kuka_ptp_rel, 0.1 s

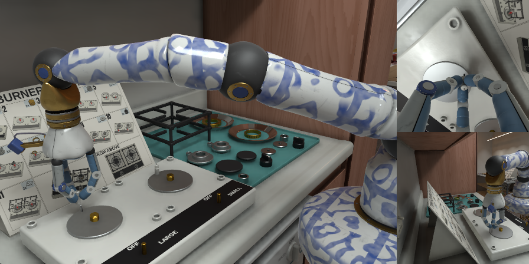R joints -49 64 -36 37 32 85 94, 560 393 96, -1 0 -100, 41 -91 0, 6, tips 0 -9 146, 10 5 147, -11 6 146. Torso joints 582. Base. Camera -45 715 472, 61 -71 -36, -76 -65 -2

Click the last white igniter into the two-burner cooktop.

PTP_REL {A1 -0.11, A2 -0.13, A3 -0.01, A4 0.45, A5 -0.02, A6 -0.26, A7 -0.13}
GRIP(0.0)
